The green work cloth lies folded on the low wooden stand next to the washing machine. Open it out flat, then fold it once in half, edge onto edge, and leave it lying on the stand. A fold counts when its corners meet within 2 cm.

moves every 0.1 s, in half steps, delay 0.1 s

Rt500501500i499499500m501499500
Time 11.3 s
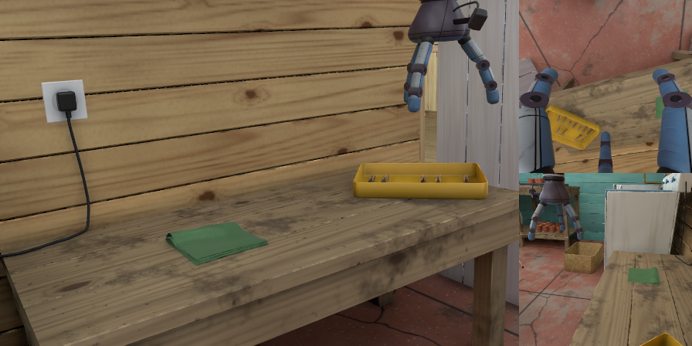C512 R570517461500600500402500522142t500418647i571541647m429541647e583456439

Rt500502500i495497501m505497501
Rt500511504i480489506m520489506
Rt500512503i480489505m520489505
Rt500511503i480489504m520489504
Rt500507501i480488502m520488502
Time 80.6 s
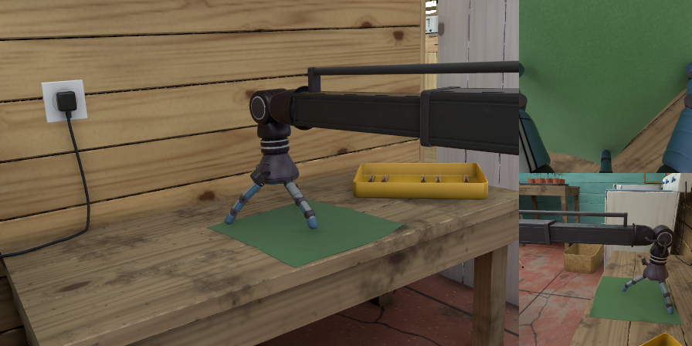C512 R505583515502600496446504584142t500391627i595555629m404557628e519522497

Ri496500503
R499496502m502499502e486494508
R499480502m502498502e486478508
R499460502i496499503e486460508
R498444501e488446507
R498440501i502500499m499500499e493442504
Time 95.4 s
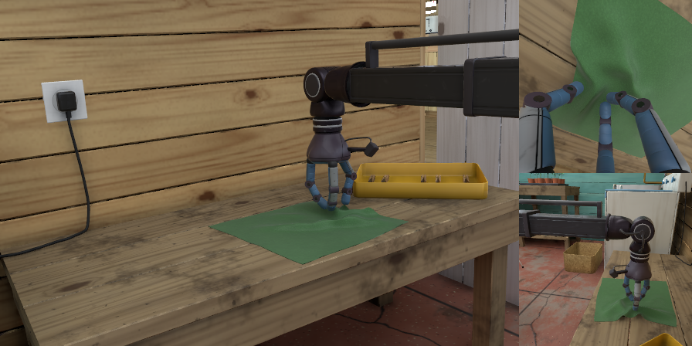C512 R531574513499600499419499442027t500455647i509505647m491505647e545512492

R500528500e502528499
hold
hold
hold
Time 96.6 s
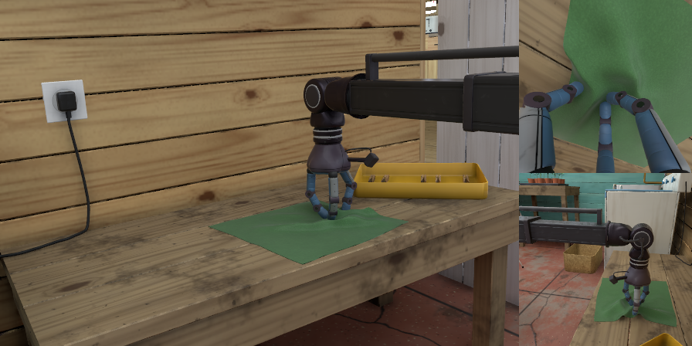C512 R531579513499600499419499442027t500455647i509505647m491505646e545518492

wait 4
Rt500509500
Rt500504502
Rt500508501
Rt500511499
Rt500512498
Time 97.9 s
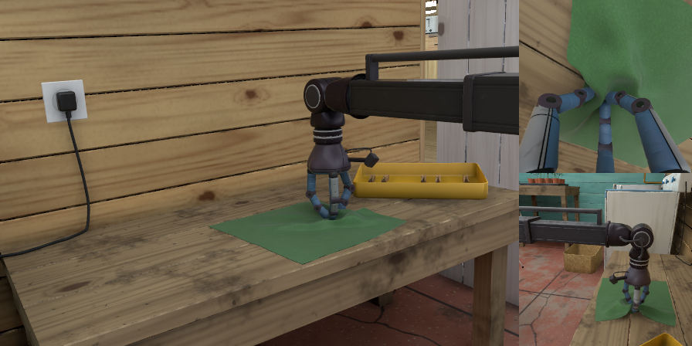C512 R532579513500600499419499442013t500474645i508504646m491504646e545518492

Rt500508499
Rt500508498
Rt500509497
Rt500509497
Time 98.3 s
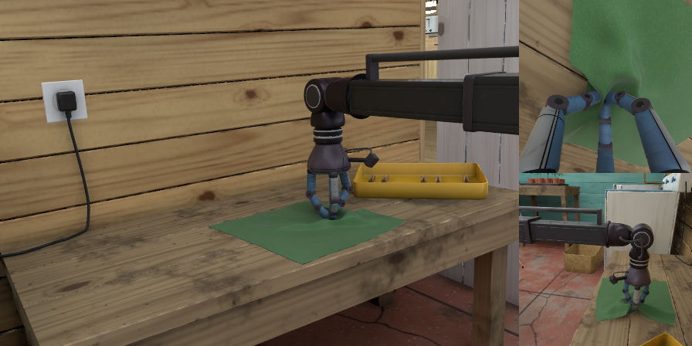C512 R532579513499600499419499442007t500485643i508504646m492504646e545518492

Rt500509497
Rt500504499
Rt500491504i496497500m503498500
Rt500491504
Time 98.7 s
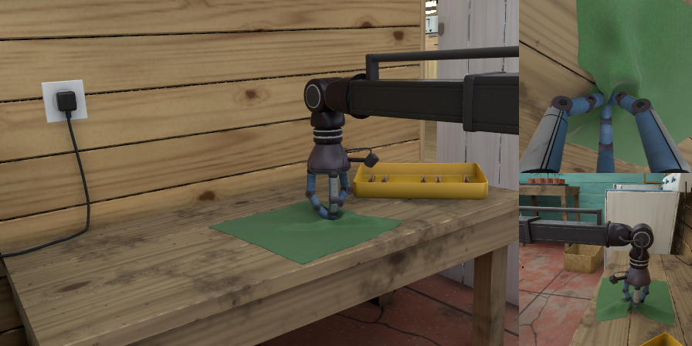C512 R531579513499600499419499442004t500489643i508505646m492505646e545518492

Rm504497500
Ri495497500m504498500
Ri499500500m505498500
Rt500501500i497499499m503499499
Rt500506498i492496495m508496495
Rt500510496i486493491m513494491
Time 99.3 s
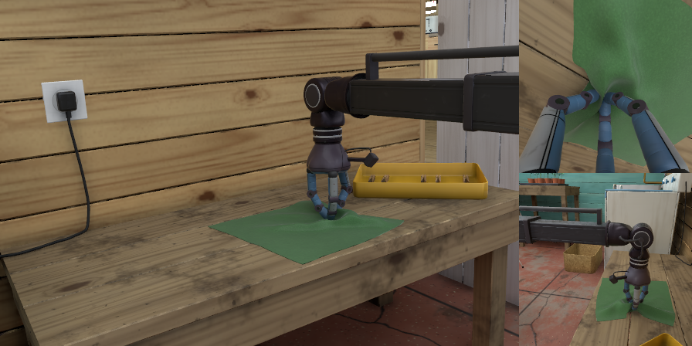C512 R531579512499600499419498442005t500481646i506502647m494502647e545517492

Rt500510495i485492490m514493490
Rt500509496m514494491
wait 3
R502492499e502492499
R502484499e502484499
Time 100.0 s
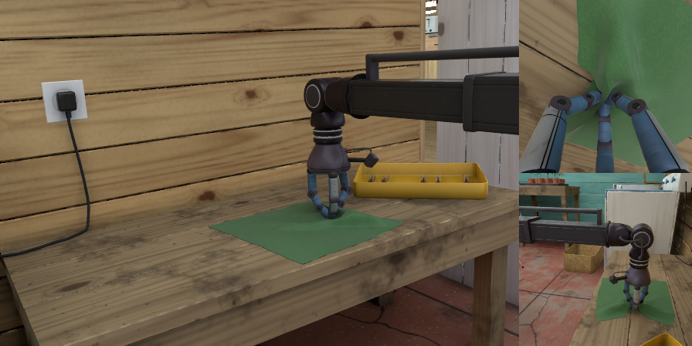C512 R531579513499600499419499442001t500484645i505501646m495501646e545518492

R500480500e502480499
R500484500
hold
R500498500
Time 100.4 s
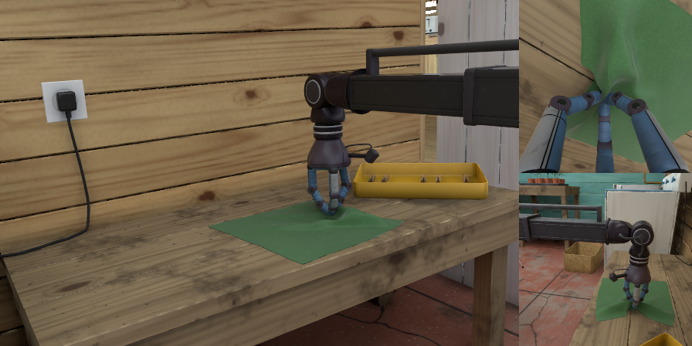C512 R532577513499600499419499442002t500484645i505501646m495501646e545515492

hold
hold
R498500499508500490500
R495498497517500477500
R490494494522500467500
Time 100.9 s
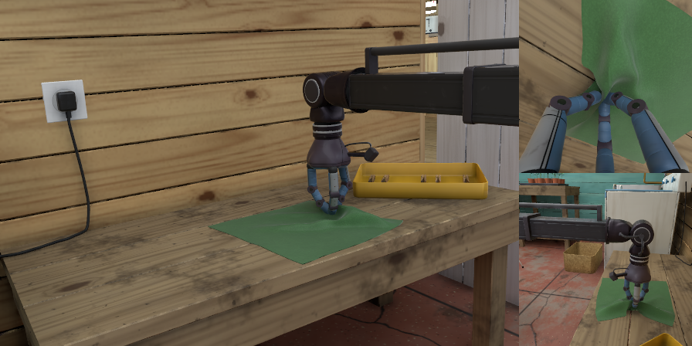C512 R532576513502600501419502442002t500484645i505501646m495501646e545515492

R488488493526500464500
R485482490525500462500
R480476487525500462500
R474470482523500463500
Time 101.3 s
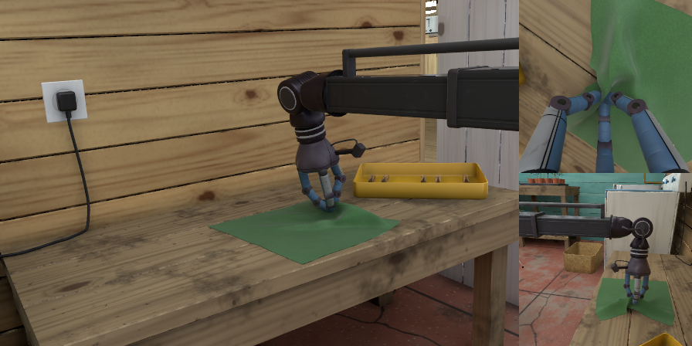C512 R530574512522597514422526444002t500484645i505501646m495501646e533515484

R470466479524500465500
R462462473524500467500
R452462467521500470500
R439472458515500477500
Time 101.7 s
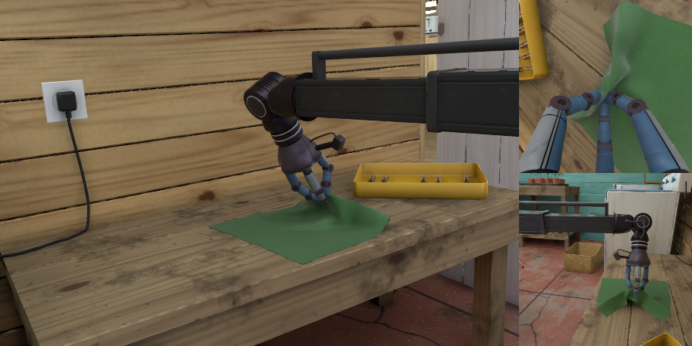C512 R525569509541587526429548449002t500484645i505501646m495501646e519515475

R429484453508500490500
R432504454497500505500
R440522460488500518500
R454532469483500527500
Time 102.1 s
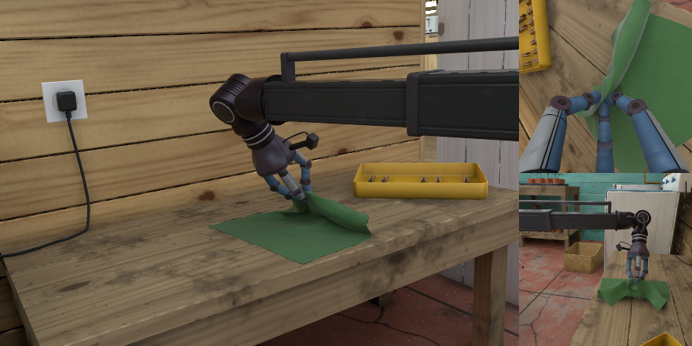C512 R514566501545584529432554450002t500484645i505501646m495501646e505515466

R465536476480500532500
R474534482476500535500
R482530488474500536500
R487526491474500536500
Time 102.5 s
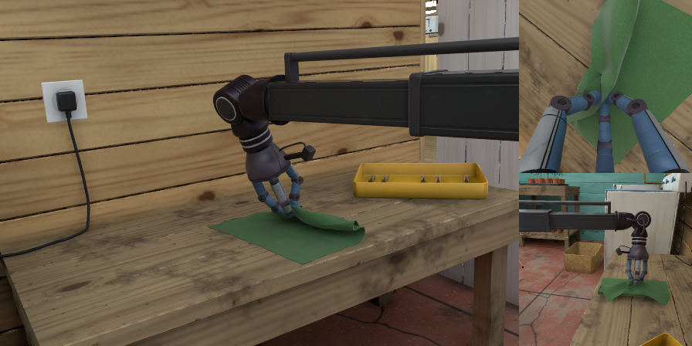C512 R508572497529594519424535445001t500484645i505501646m495501646e507515467

R490520494475500538500
R495514497475500538500
R498508499476500535500
R499504498484500525500
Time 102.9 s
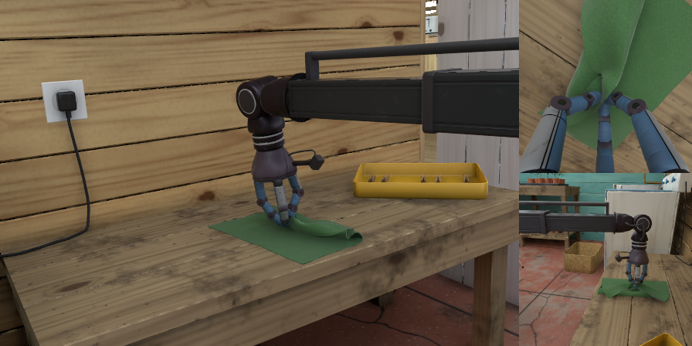C512 R506576496509599506419510442001t500484645i505501646m495501646e516515473

R500500500492500515500
hold
hold
hold
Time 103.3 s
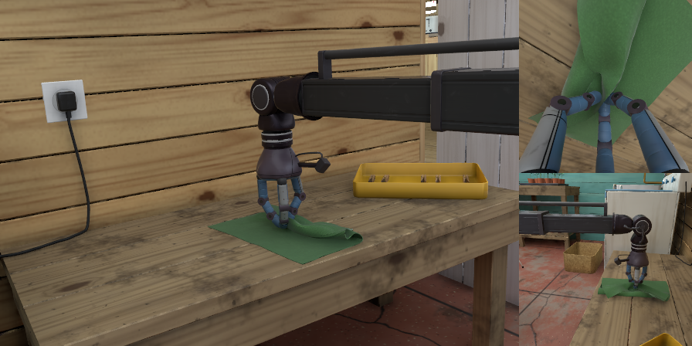C512 R505576496500600500419500442001t500485645i505501646m495501646e522515476

Rt500494500i502504500m498503500
hold
Rm498503500
Rt500492501i501502500m498502500
Rt500492501
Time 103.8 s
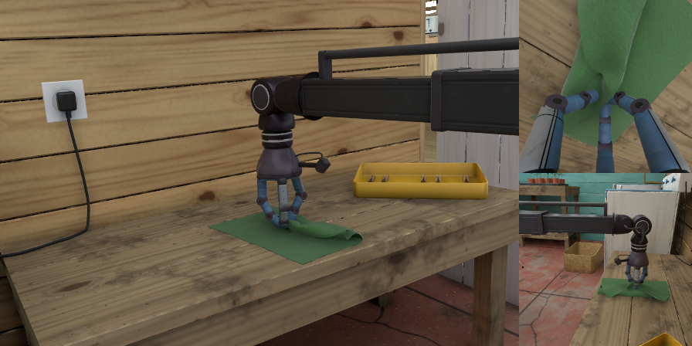C512 R505576496500600500419500442009t500479645i508504646m493503646e522515476

Rt500492501
Rt500492501
Rt500492500
Rt500492500
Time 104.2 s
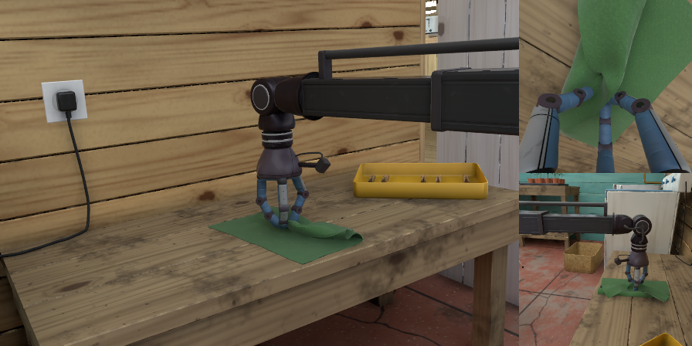C512 R505576496500600500419500442017t500470646i508505646m491504646e522515476

Rt500492500
Rt500491500
Rt500493500
hold
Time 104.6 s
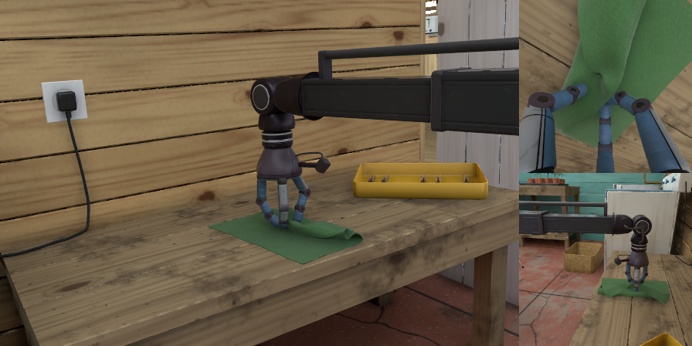C512 R505576496500600500419500442024t500460647i508505646m491504646e522515476

hold
hold
R500494500
R500482500e500482500
R500464500e500466500
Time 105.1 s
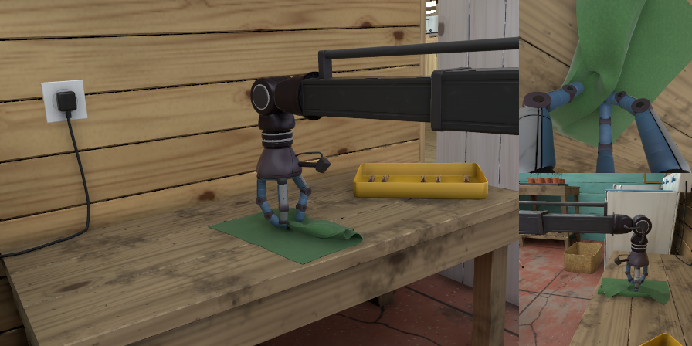C512 R505576496500600500419500442026t500456646i508505646m491504646e522515476

R500450500e500452500
R500446500e500448500
R500510500e500482500
Re500522500
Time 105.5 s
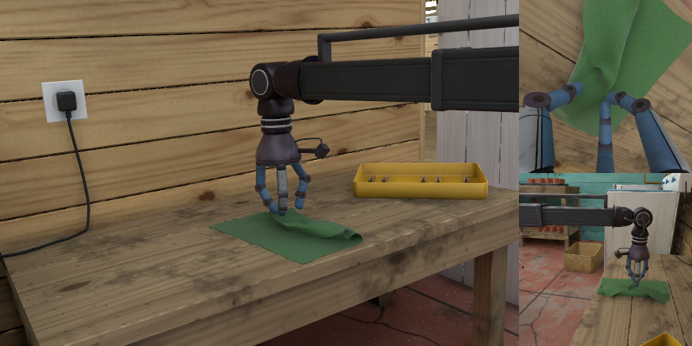C512 R505569496500600500419500442026t500455646i508505646m491504646e522508476

Re500540500
hold
hold
R500498500
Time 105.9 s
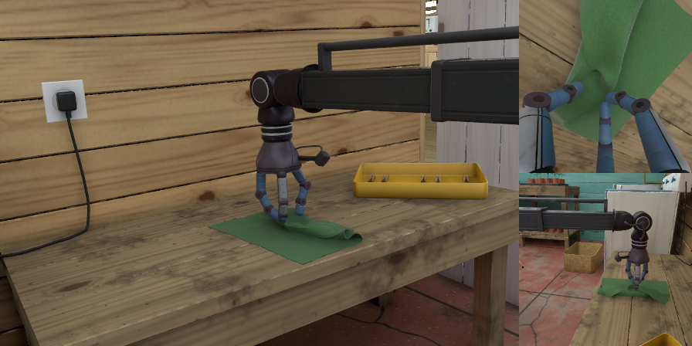C512 R505573496500600500419500442026t500455646i508505646m491504646e522512476

R500490500e500490500
R500478500e500480500
R500474500e500474500
R500478500e500480500
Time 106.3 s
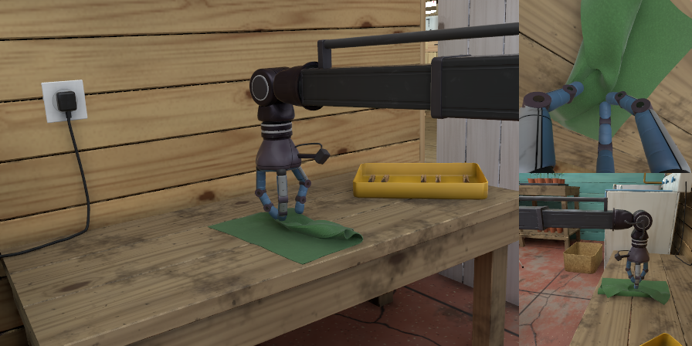C512 R505571496500600500419500442026t500455646i508505646m491504646e522510476

hold
hold
hold
R543500474497512505500
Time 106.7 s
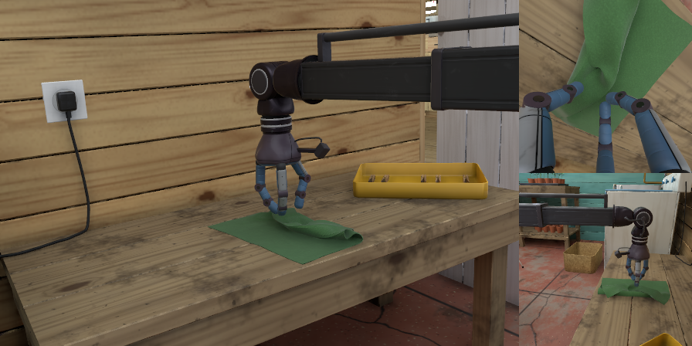C512 R505569496500600500419500442026t500455646i508505646m491504646e522508476

R585500448494522510500
R623498426492532515500
R624498423492532515500
R590498443492524510500
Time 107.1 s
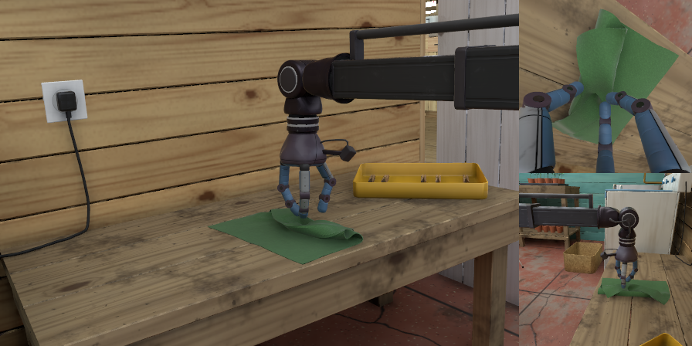C512 R518569487494600498412494452026t500455646i508505646m491504646e534508471

hold
hold
hold
hold
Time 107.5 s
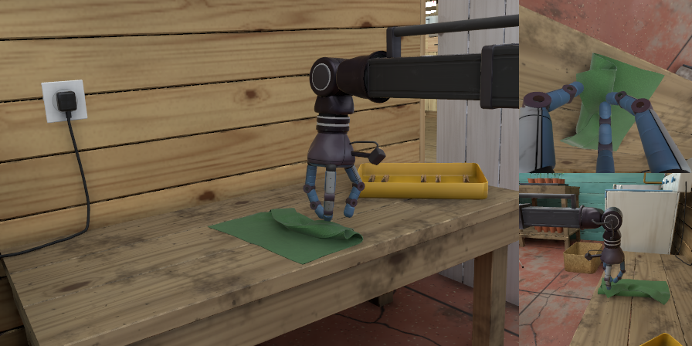C512 R527569482490599496409490460026t500455646i508505646m491504646e547508464

R501498504498504507500
R502496506493510514500
R503494510491512521500
R500492508491512521500
R500494506494510516500
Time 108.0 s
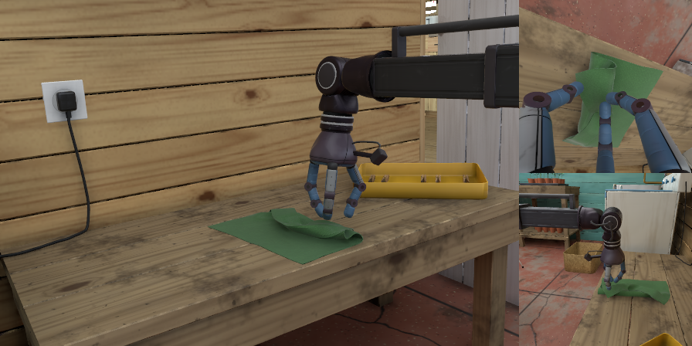C512 R527569482484599494408483464026t500455646i508505646m491504646e551508466

hold
R501498502499502502500
R500498500
hold
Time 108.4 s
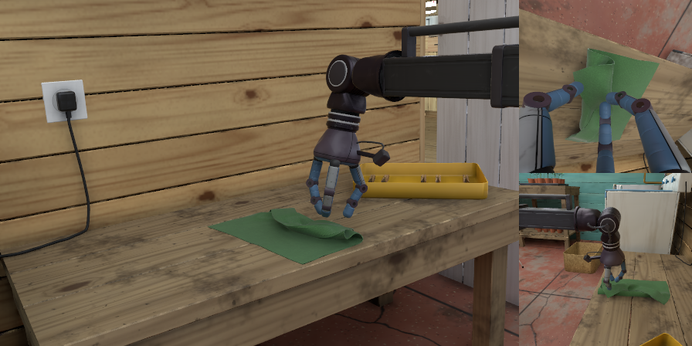C512 R527568483477597492408476468026t500455646i508505646m491504646e554508467

hold
R500500500
hold
R500510500e500512500
R500526500e501528502
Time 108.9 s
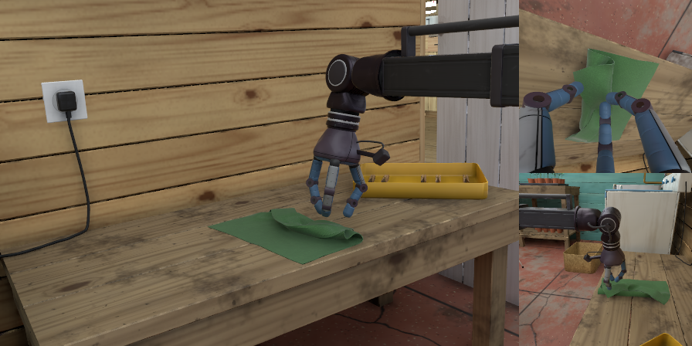C512 R527568483478597492408476468026t500455646i508505646m491504646e554508467

R500544500e500542500
R500550500e501550502
R500544500e501544502
R500528500e501528502
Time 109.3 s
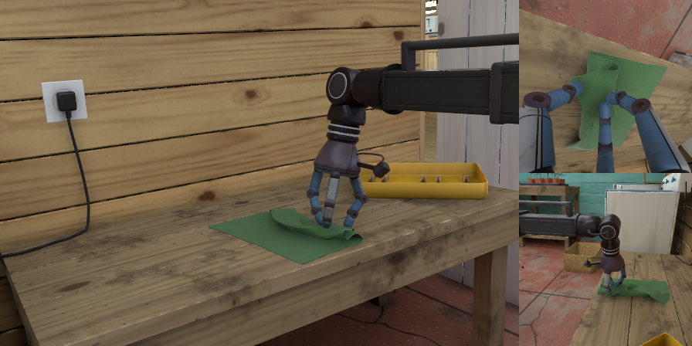C512 R526574483478597492408476468026t500455646i508505646m491504646e554513467

hold
hold
R498500501
hold
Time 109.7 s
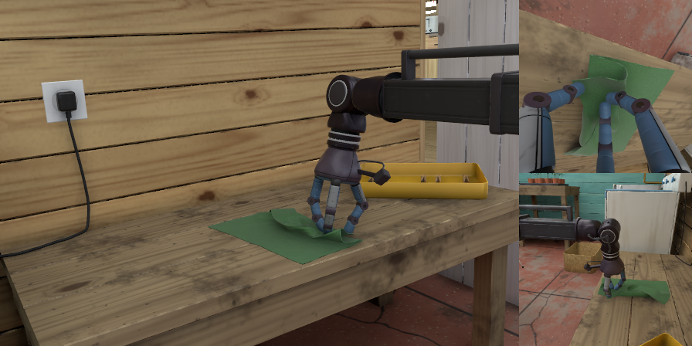C512 R527577483478597492408477468025t500457646i508505646m491504646e554517467

hold
R506498509498502507500
R513496519498504509500
R522496527498506509500
R525498531499506504500
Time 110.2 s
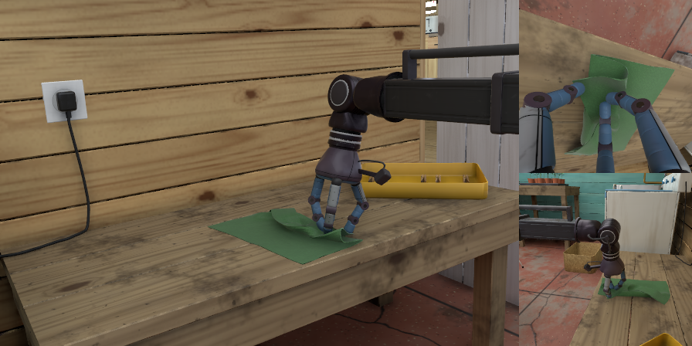C512 R527576484477597492408475469025t500458646i508505646m491504646e556517468

R524502529501506498500
R519506524503506489500
R511508518504504484500
R506508509505502486500
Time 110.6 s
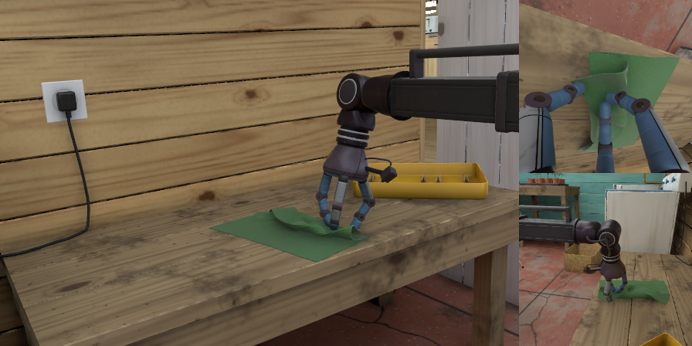C512 R531576489477597493407476472025t500458646i508505646m491504646e559517472

R501504504502500493500
hold
hold
R500500500
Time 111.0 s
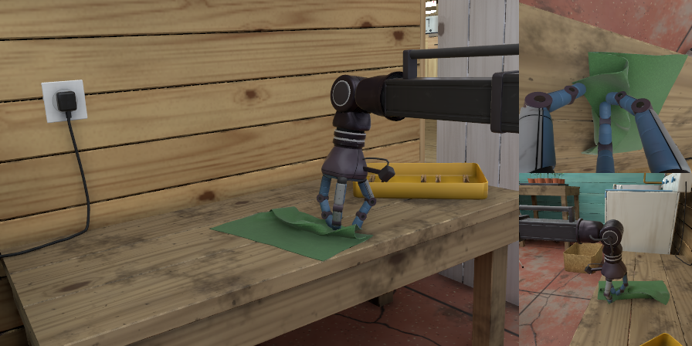C512 R532577490483598495406482472024t500459646i508505646m491504646e556517472

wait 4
R500494500e502492499
R500478500e502478501
R500462500e502462501
R500450500e502450501
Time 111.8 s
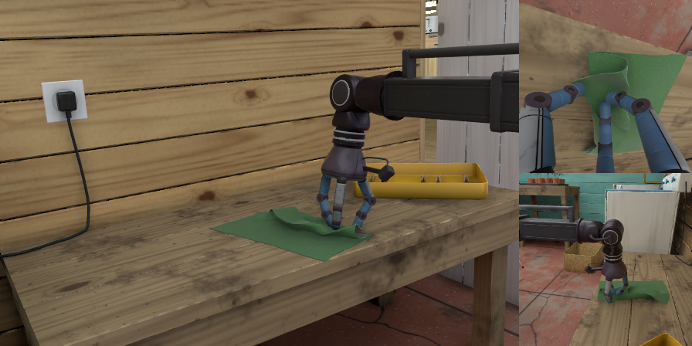C512 R532577490483598495406482472025t500457646i508505646m491504646e556516472

R500454500e502454499
R500504500e496490499
Re500522500
hold
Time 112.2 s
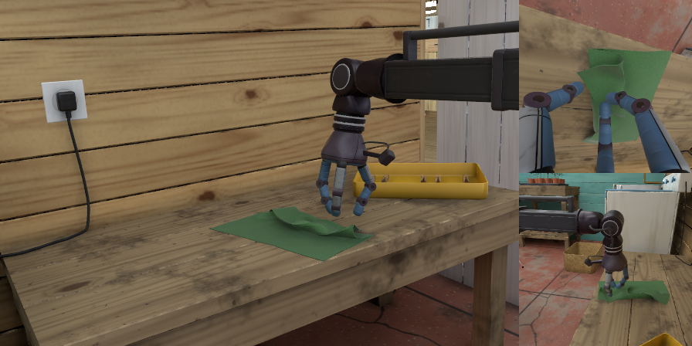C512 R532570490482598495406482472026t500456646i508505646m491504646e556509472

R500516500
hold
hold
R500492500e500492500
R500480500e500480500
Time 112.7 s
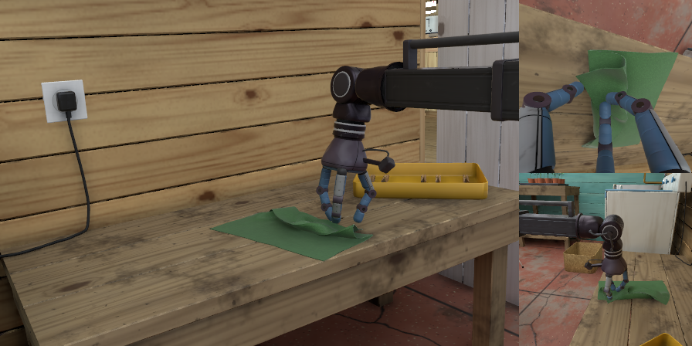C512 R532573490482598495406481472026t500456646i508505646m491504646e556513472

R500470500e500470500
R500472500e500472500
hold
hold
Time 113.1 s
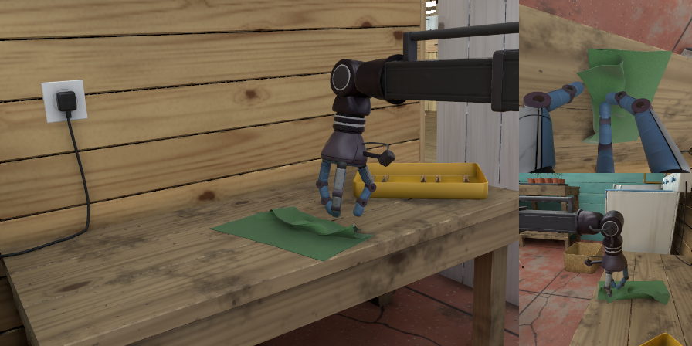C512 R532570490482598495406481472026t500456646i508505646m491504646e556509472

hold
hold
Rt500509500
hold
Rt500509500
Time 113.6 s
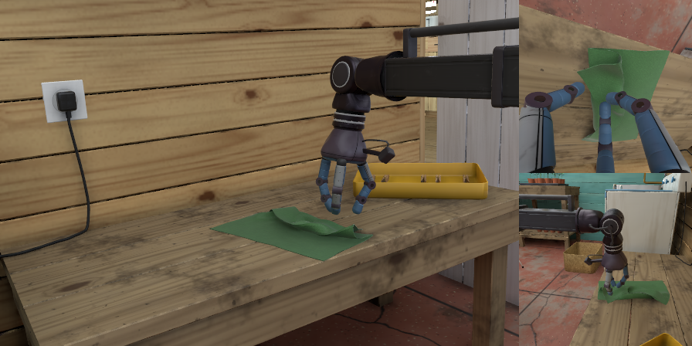C512 R532569490482598495406481472024t500460647i508505646m491504646e556508472

hold
hold
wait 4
R491500513495532495500
R482500526492566492500
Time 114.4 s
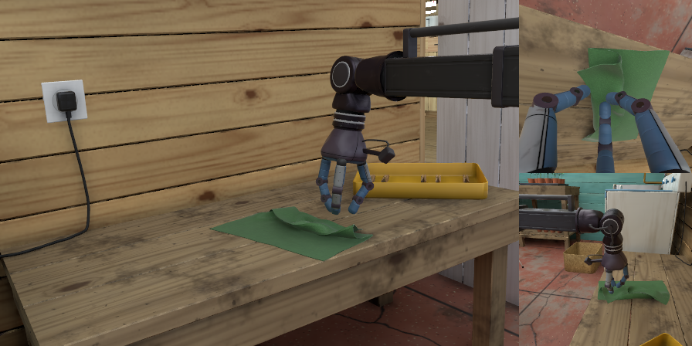C512 R532569490482598495406481472019t500466647i508505646m491504646e556508472

R475502538487592489500
R474502542487600489500
R472502543487602491500
R472502541489602490500
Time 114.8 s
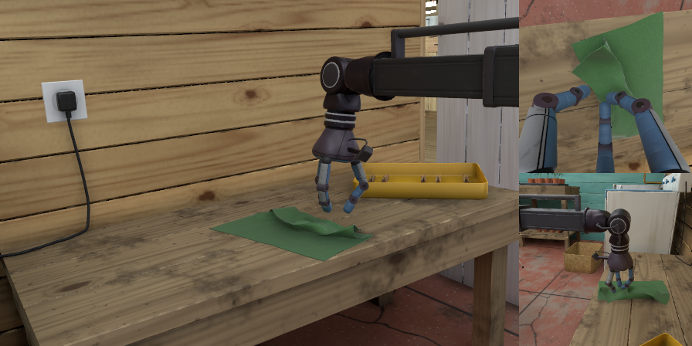C512 R529569495485599496402486515019t500466647i508505646m491504646e552508477

R472500541489604490500
R472500541491604490500
R472500541491604490500
R472502541492604492500
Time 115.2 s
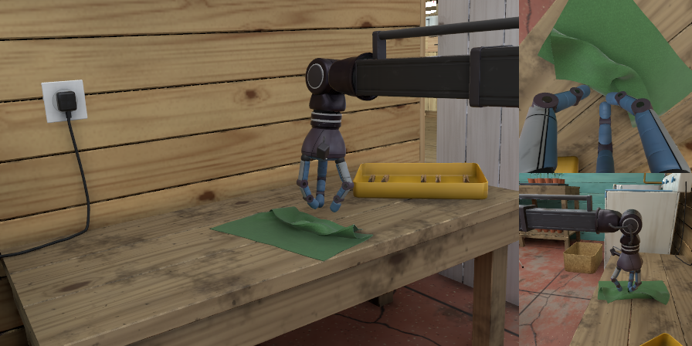C512 R524569502488599497426493567019t500466647i508505646m491504646e545508483

R472502541494604491500
R472502541494604493500
R472500541496604493500
R472500543496604493500
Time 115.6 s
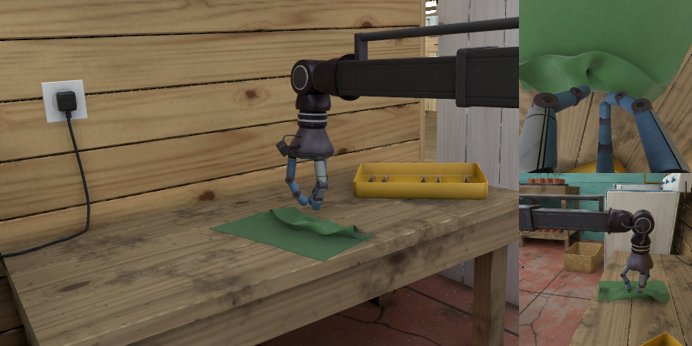C512 R520570509492600498477500597019t500466647i508505646m491504646e539508489

R472500543498604494500
R472500543498604494500
R474500542498604494500
R474500540498604494500
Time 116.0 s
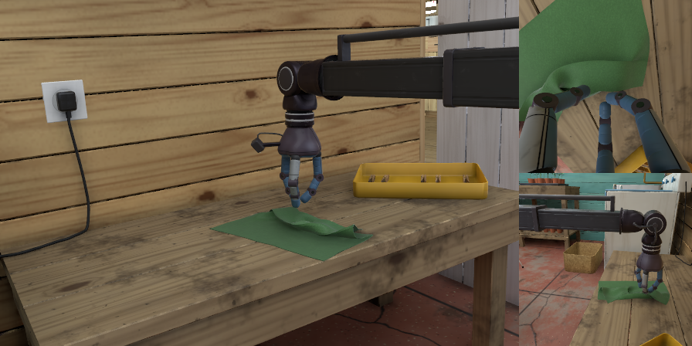C512 R515570516496600500535501594019t500466647i508505646m491504646e532508495

R472500541501604496500
R472498541503604495500
R472498541503604495500
R478498535503590497500
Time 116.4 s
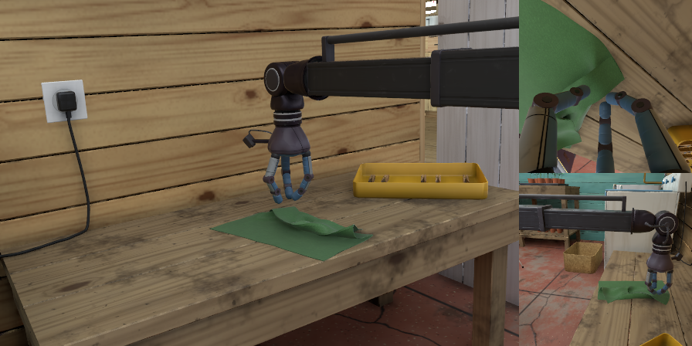C512 R511570523499600502581500558019t500466647i508505646m491504646e526508501

R487500522504560499500
hold
R498500501
hold
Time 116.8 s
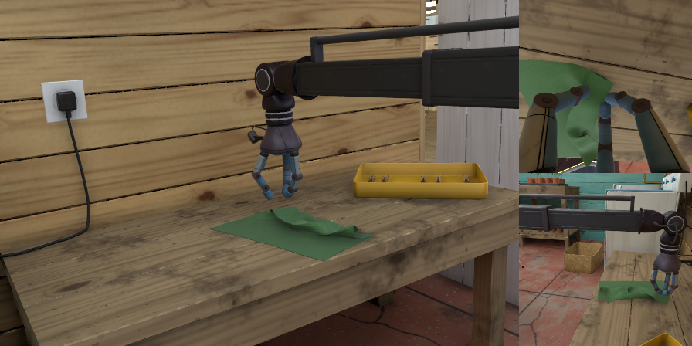C512 R508570527502600503598498521019t500466647i508505646m491504646e522508505

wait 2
R499500502502502499500
R497500503502506499500
hold
R499500502502504499500
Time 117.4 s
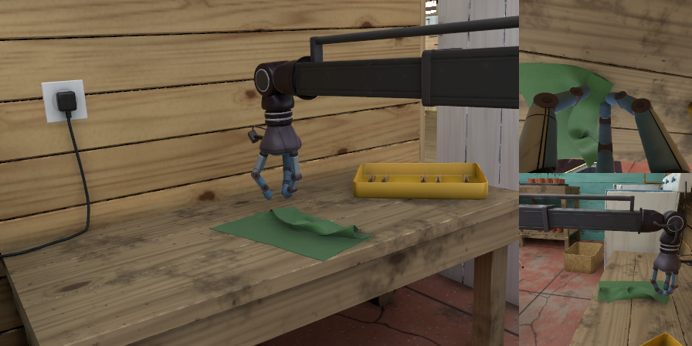C512 R508570527502600504598498519019t500466647i508505646m491504646e522508505

hold
hold
hold
R500506500
R500518500e500518500
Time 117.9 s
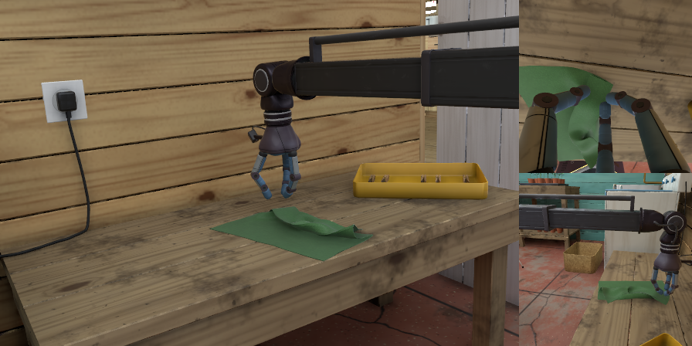C512 R508570528502600505598497518019t500466647i508505646m491504646e521508505

R500536500e500536500
R500546500e500548500
R500546500e500546500
R500532500e500532500
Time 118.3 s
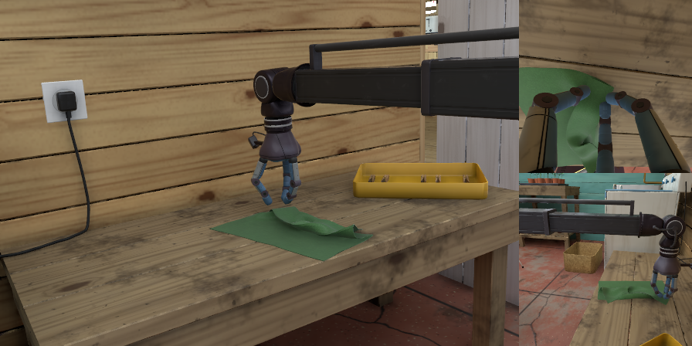C512 R508574528502600505598497518019t500466647i508505646m491504646e521513504

hold
hold
hold
hold
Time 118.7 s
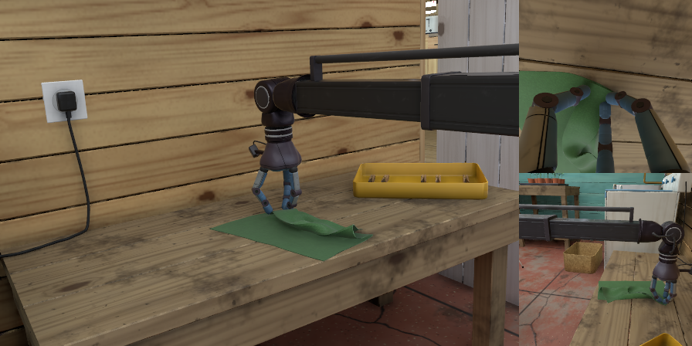C512 R508578528502600505598497518019t500466646i508505646m491504646e521517504

R500502500
hold
hold
R500502500
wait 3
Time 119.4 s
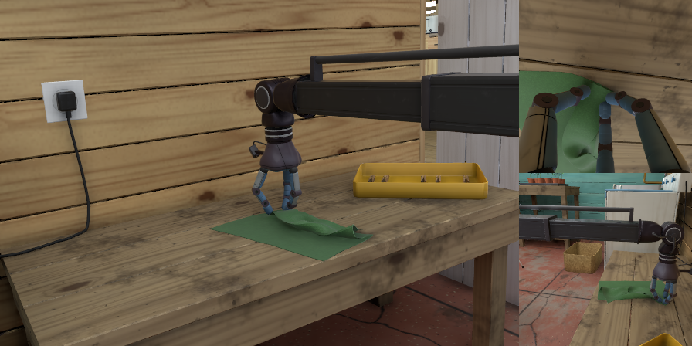C512 R508578528502600505598497518019t500466646i508505646m492504646e521517504

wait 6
R500502500
hold
hold
hold
hold
Rt500504502
Rt500506501
Rt500510498
